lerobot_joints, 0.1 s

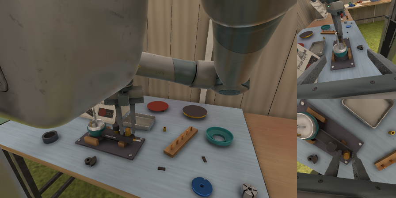R joints 53 10 -94 125 -126 103 85, 309 38 82, 0 -1 -100, 46 -89 1, 32. L joints 56 87 -114 115 163 -43 42, 272 307 129, 0 -91 -41, -100 0 0, 128. Torso joints 869. Base. Camera -105 -228 431, 83 36 -42, 38 -92 -2
{"right_j1.pos": 53.4, "right_j2.pos": 9.6, "right_j3.pos": -93.8, "right_j4.pos": 125.4, "right_j5.pos": -125.5, "right_j6.pos": 102.8, "right_j7.pos": 85.4, "right_grip.pos": 25, "left_j1.pos": 55.9, "left_j2.pos": 87.1, "left_j3.pos": -114.0, "left_j4.pos": 114.5, "left_j5.pos": 163.4, "left_j6.pos": -43.3, "left_j7.pos": 42.1, "left_grip.pos": 100, "t1.pos": 869.2, "forward.pos": 0.0, "left.pos": 0.0, "turn_left.pos": 0.0}

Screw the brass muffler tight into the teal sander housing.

{"right_j1.pos": 57.6, "right_j2.pos": 9.4, "right_j3.pos": -97.7, "right_j4.pos": 125.4, "right_j5.pos": -123.3, "right_j6.pos": 98.2, "right_j7.pos": 66.1, "right_grip.pos": 25, "left_j1.pos": 55.9, "left_j2.pos": 87.1, "left_j3.pos": -114.0, "left_j4.pos": 114.6, "left_j5.pos": 163.4, "left_j6.pos": -43.3, "left_j7.pos": 42.1, "left_grip.pos": 100, "t1.pos": 869.2, "forward.pos": 0.1, "left.pos": 0.2, "turn_left.pos": 0.0}
